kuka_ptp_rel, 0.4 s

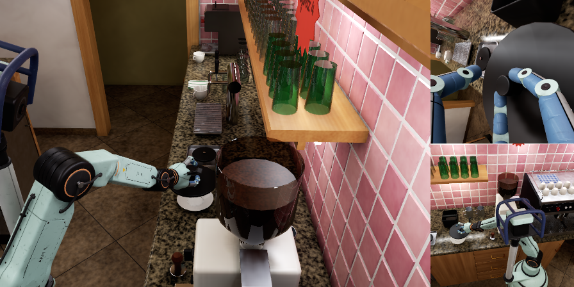R joints -54 28 103 -24 -13 -163, 391 595 172, 40 76 -50, -23 -45 -86, 37, tips 0 -38 146, 19 8 151, -19 8 151. Torso joints 322. Camera 478 -467 1011, 0 84 -55, 100 1 1

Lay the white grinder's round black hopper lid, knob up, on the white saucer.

PTP_REL {A1 0.25, A2 7.27, A3 -2.81, A4 -1.84, A5 -4.66, A6 0.34}
GRIP(22.1)
